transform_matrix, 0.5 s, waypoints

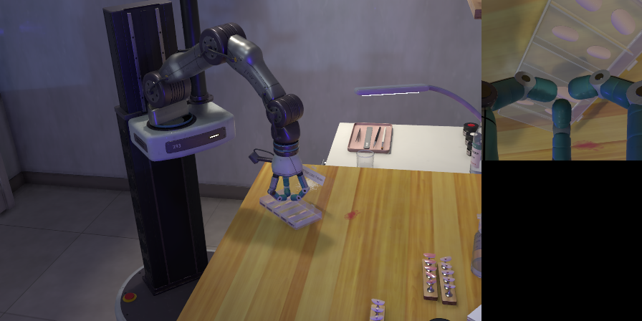R 486 119 38, -1 0 -100, -5 100 0, 11, tips 0 -11 110, 11 6 111, -11 7 111. Camera 1490 -503 708, -81 40 -43, 48 87 -8
matrix: -0.999 -0.052 -0.008 0.486 -0.052 0.999 -0.003 0.119 0.008 -0.003 -1.000 0.038; gripper: 0.011; thumb: 0.000 -0.011 0.110; index: 0.011 0.006 0.111; middle: -0.011 0.007 0.111

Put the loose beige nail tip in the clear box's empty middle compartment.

matrix: -0.998 -0.057 -0.011 0.487 -0.057 0.998 -0.006 0.119 0.011 -0.005 -1.000 0.020; gripper: 0.000; thumb: 0.000 -0.010 0.110; index: 0.006 0.003 0.108; middle: -0.005 0.004 0.108
